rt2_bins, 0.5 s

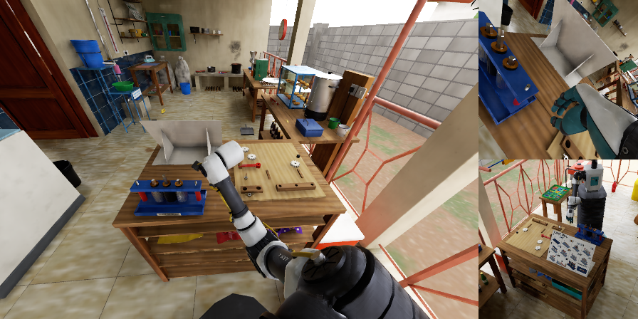R 507 -313 945, 0 0 -100, 97 -25 0, 7, tips 15 36 124, 23 58 125, 7 58 125, -10 40 66, -21 39 60. Base. Head -40 36. Camera 86 -60 1432, 59 -52 -62, -64 -76 3

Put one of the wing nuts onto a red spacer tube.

0 82 58 94 129 128 77 239 128 128 128 128 128 128 128 128 128 128 128 128 128 128 128 128 128 128 128 128
